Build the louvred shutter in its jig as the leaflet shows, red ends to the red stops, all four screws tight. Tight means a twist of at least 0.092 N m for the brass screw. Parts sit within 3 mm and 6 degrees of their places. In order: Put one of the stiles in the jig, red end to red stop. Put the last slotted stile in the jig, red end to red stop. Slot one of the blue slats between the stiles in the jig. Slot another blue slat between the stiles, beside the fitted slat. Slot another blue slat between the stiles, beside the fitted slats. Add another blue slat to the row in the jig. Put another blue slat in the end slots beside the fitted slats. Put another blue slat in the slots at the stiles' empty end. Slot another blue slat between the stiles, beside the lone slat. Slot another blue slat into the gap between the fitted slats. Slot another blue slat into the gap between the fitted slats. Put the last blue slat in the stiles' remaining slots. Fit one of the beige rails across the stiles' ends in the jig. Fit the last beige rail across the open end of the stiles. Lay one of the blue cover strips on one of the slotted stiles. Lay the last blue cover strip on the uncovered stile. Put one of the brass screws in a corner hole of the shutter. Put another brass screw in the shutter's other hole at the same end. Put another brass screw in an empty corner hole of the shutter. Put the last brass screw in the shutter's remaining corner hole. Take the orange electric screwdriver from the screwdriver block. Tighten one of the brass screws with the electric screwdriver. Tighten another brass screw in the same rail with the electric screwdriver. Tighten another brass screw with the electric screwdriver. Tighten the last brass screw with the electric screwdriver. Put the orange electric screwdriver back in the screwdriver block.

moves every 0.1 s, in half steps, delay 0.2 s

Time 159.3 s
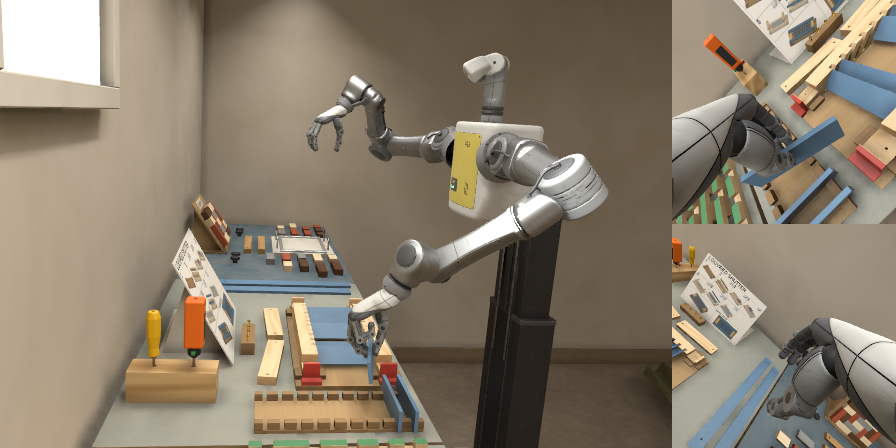C511 R493528752500600500406500467062t512512634i525590636m506589636r489590631e551527827 L526628558515599496597484483003t517460634i525440636m507440635r489455562e613528532

L482498575495534484500t501486495r500499499
L481498577493534485500t501487496
L484496578493534485500t501487496
L488494580491534485500t501486496
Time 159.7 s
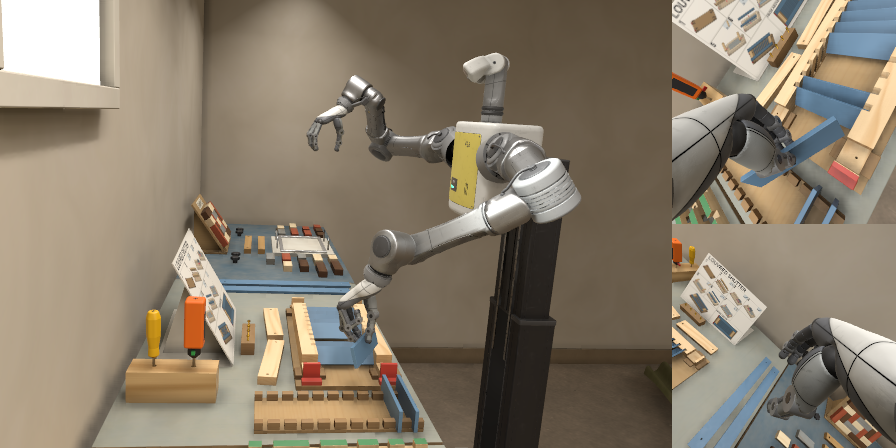C511 R493528752500600500406499467062t512512634i525590636m506589636r489590631e551527827 L523627571524596489590474464003t517460634i525440636m507440635r489454560e604531533

L487494578489534486500t501486495
L487498575489532486500t501486495
L486500574489532486500t501486495e416524535
L483500573489532486500t501486495
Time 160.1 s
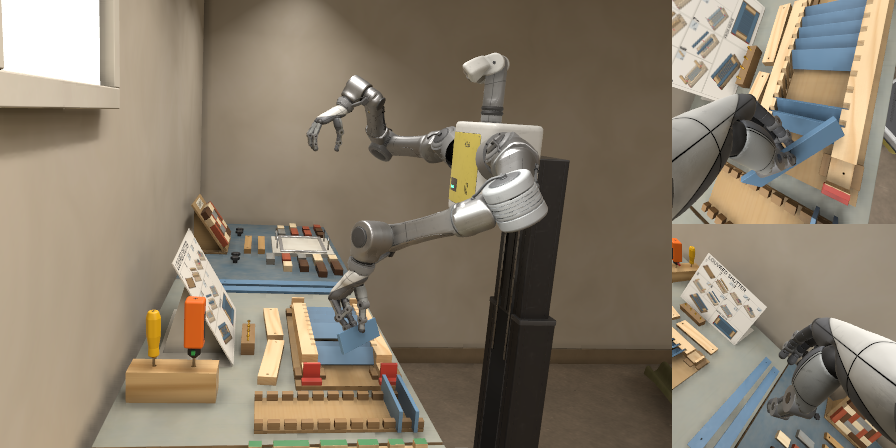C511 R493528752500600500406500467062t512512634i525590636m506589636r489590631e551527827 L520627586530593476575462446003t517460635i525440636m507441635r489454560e590538536

L483496573489534486500t501486496
L486498574487534487500t501487496
L489498574487534490500t501486496
L489502577487534490500t501486495
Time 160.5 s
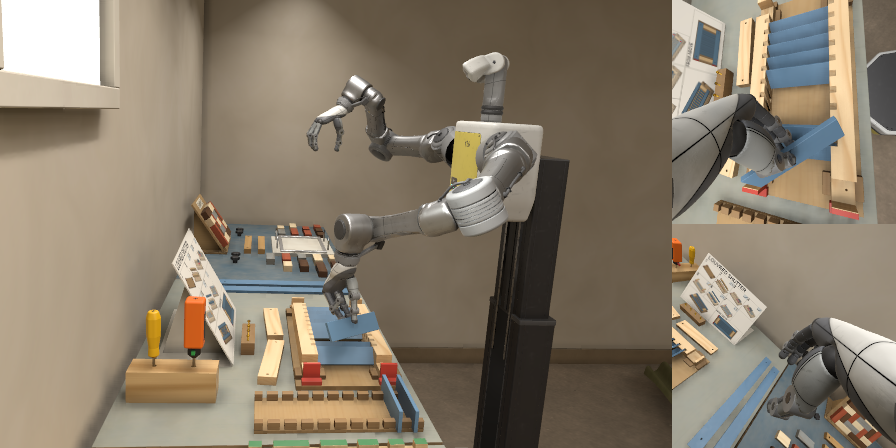C511 R493528752500600500406500467062t512512634i525590636m506589636r489590631e551527827 L516626602531586460554449433003t517460635i525440636m507441635r489454560e569543547

L487502575487532490500t501486495
L486502574487532490500t501486495
L488504570485532491500t501487495
L492506565485532491500t501487496
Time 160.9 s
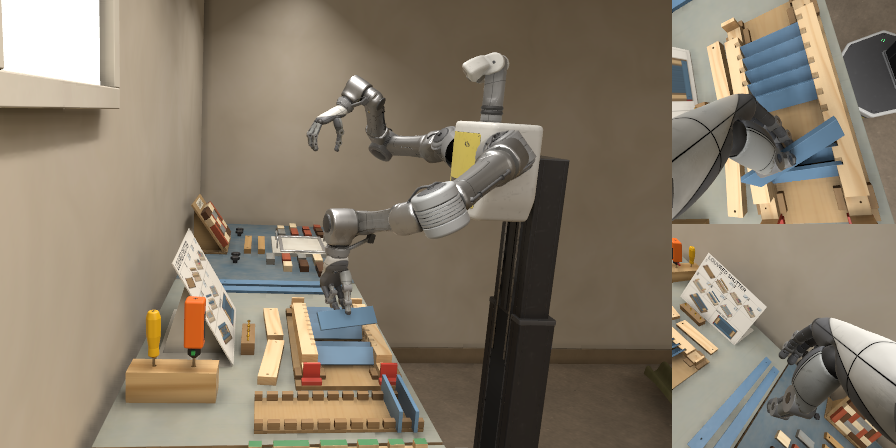C511 R493528752500600500406499467062t512512634i525590636m506589636r489590631e551526828 L514627615527580447535440428003t517460634i525440636m507440635r489454560e557547556

L493512550490526493500t501486496
L495518536492520493500t501486496
L497522520495514496500t501486495
L502522506496508498500t501486495
